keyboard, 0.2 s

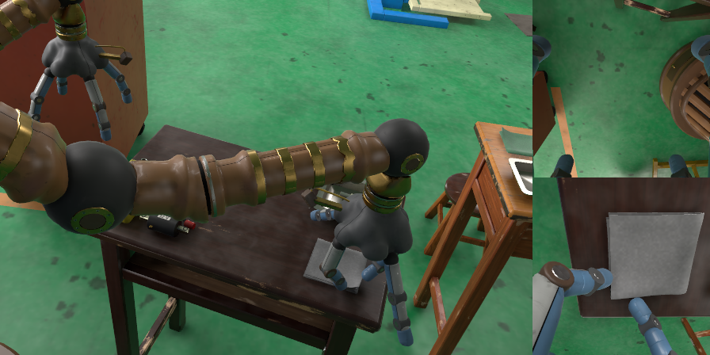R 227 681 580, 0 100 0, 90 0 43, 35, tips 0 -27 179, 146 0 158, 0 27 179, -140 0 163. L -353 654 994, 0 100 0, 65 0 -76, 195, tips 0 110 179, 110 0 179, 0 -110 179, -110 0 179. Camera 1460, 6 63 77, 99 -10 0

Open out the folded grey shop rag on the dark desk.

R> f6
